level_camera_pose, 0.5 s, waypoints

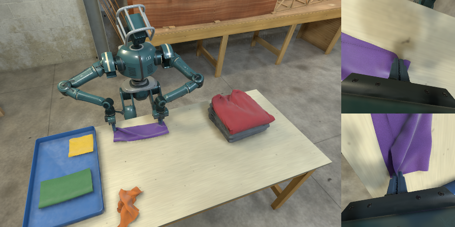R -399 1108 969, 7 97 -23, 27 -24 -93, 2. L -76 1124 1049, -4 100 -1, 92 5 38, 2. Base. Camera 1938, 0 70 71, 100 0 0
R400777492507597477527476407002 L481781512496600499592505538002 B500500500

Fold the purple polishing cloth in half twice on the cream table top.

R400777492507597477527476407004 L481782512496600499592504538001
